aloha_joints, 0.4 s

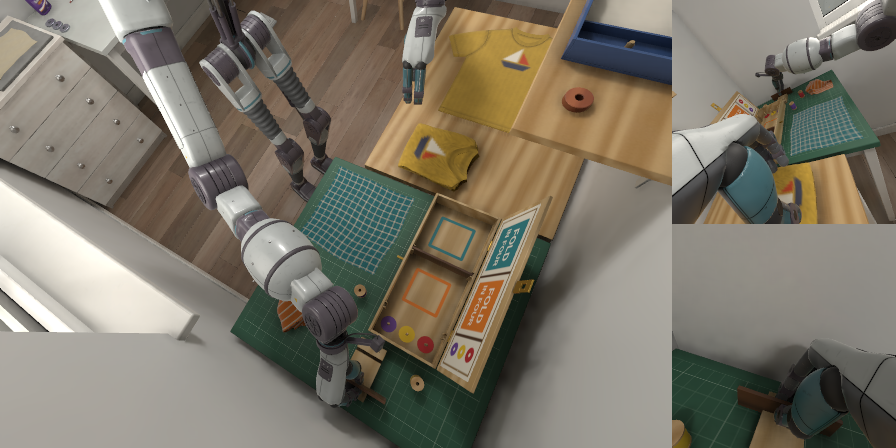R joints 52 25 -6 63 -8 -73 84, 872 -579 846, 34 6 -94, 14 -99 -1, 0, tips 22 48 153, 30 68 154, 6 69 154. L joints 51 46 -40 125 64 -70 -3, 564 82 1003, 4 -8 -100, -50 86 -9, 56, tips 21 -20 153, 30 -96 155, 6 -96 154. Torso joints 525. Base. Camera 878 -437 1666, -34 16 -93, 76 62 -17
[0.892, 0.802, -0.699, 2.174, 1.122, -1.219, -0.056, 0.47, 0.021, -0.020, 0.153, 0.030, -0.096, 0.155, 0.006, -0.096, 0.154, 0.915, 0.443, -0.098, 1.100, -0.136, -1.272, 1.470, 0.00, 0.022, 0.048, 0.153, 0.030, 0.068, 0.154, 0.006, 0.069, 0.154, 0.525, 0.000, 0.000, 0.000]

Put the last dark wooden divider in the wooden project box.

[0.890, 0.803, -0.699, 2.173, 1.123, -1.217, -0.057, 0.47, 0.021, -0.020, 0.153, 0.030, -0.095, 0.155, 0.006, -0.096, 0.155, 0.936, 0.460, -0.104, 1.180, -0.114, -1.368, 1.447, 0.00, 0.024, 0.072, 0.143, 0.029, 0.053, 0.148, 0.007, 0.060, 0.150, 0.525, 0.000, 0.000, 0.000]
